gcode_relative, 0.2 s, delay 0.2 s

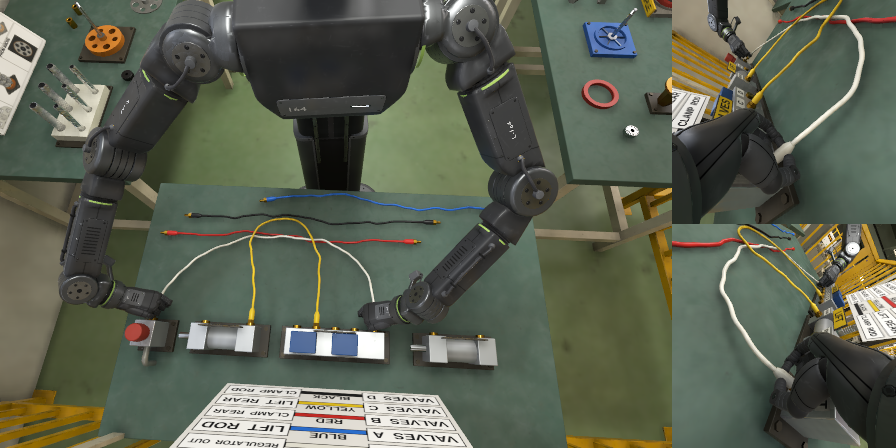R 415 -470 36, 18 -2 -98, 12 99 0, 3, tips 15 28 90, 16 49 92, 5 38 53, -8 36 47, -18 35 43. L 473 82 32, 16 -1 -99, 6 100 0, 4, tips 17 -27 91, 16 -48 90, 5 -38 53, -9 -36 47, -19 -36 43. Base. Camera 546 -10 950, -34 1 -94, 5 100 -1

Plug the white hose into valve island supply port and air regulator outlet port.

T1 G91 G1 X0.0 Y0.0 Z0.0 A0.0 B0.0 C0.0 S0.0
T2 G91 G1 X-6.2 Y0.9 Z0.0 A0.0 B-0.3 C-0.1 S0.0
